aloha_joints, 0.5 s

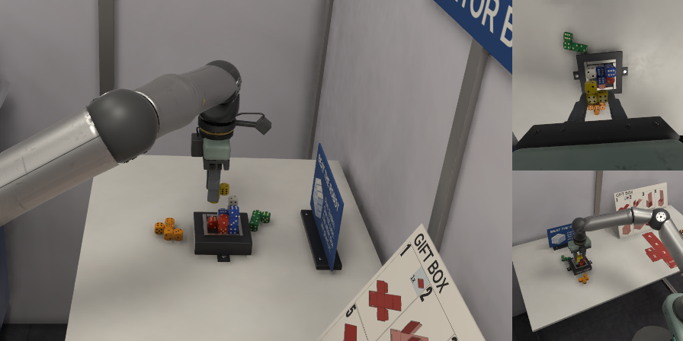R joints 66 59 65 76 -53 76 -111, 564 -329 110, 0 0 -100, -94 -34 0, 37. Torso joints 522. Base. Camera -645 -651 843, 86 17 -48, 24 -97 9
[1.147, 1.029, 1.128, 1.328, -0.921, 1.334, -1.942, 0.33, 0.522, 0.000, 0.000, 0.000]

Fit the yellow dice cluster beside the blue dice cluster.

[1.144, 1.046, 1.114, 1.337, -0.923, 1.317, -1.938, 0.27, 0.522, 0.000, 0.000, 0.000]
